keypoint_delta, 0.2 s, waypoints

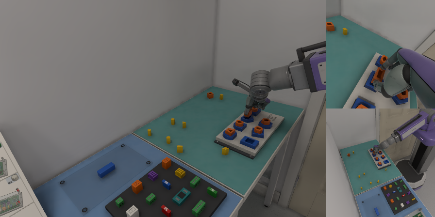R 345 463 790, -19 96 20, 69 -1 72, 5, tips 15 36 121, 15 81 123, 7 32 71, -8 28 64, -17 31 56. Base. Camera 1272, -3 47 88, 100 6 0

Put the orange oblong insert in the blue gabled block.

R500510500503500504495500497t502518493i501483499m500500500r500500499l501499502 B500500500
